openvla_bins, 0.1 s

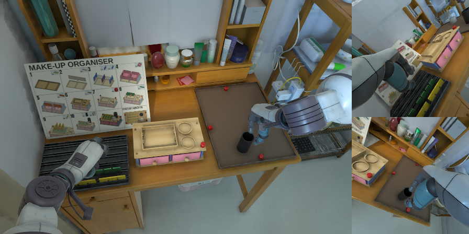R 271 61 845, -4 67 74, -12 -74 66, 15, tips 21 33 153, 23 82 155, 9 55 92. L -249 137 782, -7 22 97, -35 91 -23, 20, tips 21 -38 153, 29 -78 155, 5 -78 154. Base. Camera 1605, 4 -61 -79

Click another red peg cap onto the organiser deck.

137 141 136 125 130 130 33 128 128 128 128 128 128 128 128 128 128 128 128 128 128 128 44 128 128 128 128 128 128 128 128 128 128 128 128
